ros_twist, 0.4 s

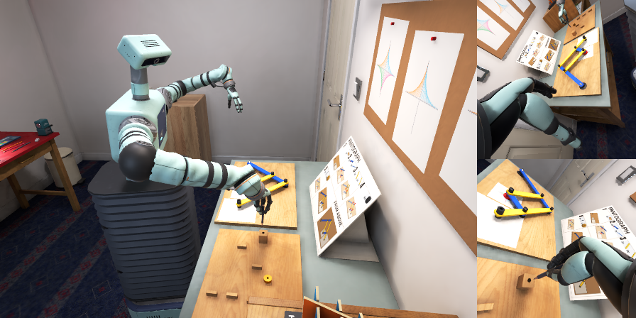R 458 -367 143, 0 0 -100, 71 71 0, 0, tips 13 34 103, 18 43 104, 3 46 105. L 420 368 273, 0 0 -100, -50 87 0, 81, tips 13 10 103, 18 -89 104, 3 -90 105. Base. Camera 348 -1105 734, 5 88 -46, 100 -8 -5

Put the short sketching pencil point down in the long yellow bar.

right_twist: {linear: {x: -0.044, y: 0.105, z: 0.013}, angular: {x: 0.03, y: -0.04, z: 0.05}}
right_gripper: {position: 0.000}
right_thumb: {thumb_x: 0.000, thumb_y: 0.000, thumb_z: 0.000}
right_index: {index_x: 0.000, index_y: 0.000, index_z: 0.000}
right_middle: {middle_x: 0.000, middle_y: 0.000, middle_z: 0.000}
left_twist: {linear: {x: 0.000, y: 0.000, z: 0.000}, angular: {x: 0.00, y: 0.00, z: 0.00}}
left_gripper: {position: 0.081}
left_thumb: {thumb_x: 0.000, thumb_y: 0.000, thumb_z: 0.000}
left_index: {index_x: 0.000, index_y: 0.000, index_z: 0.000}
left_middle: {middle_x: 0.000, middle_y: 0.000, middle_z: 0.000}
cmd_vel: {linear: {x: 0.000, y: 0.000}, angular: {z: 0.000}}
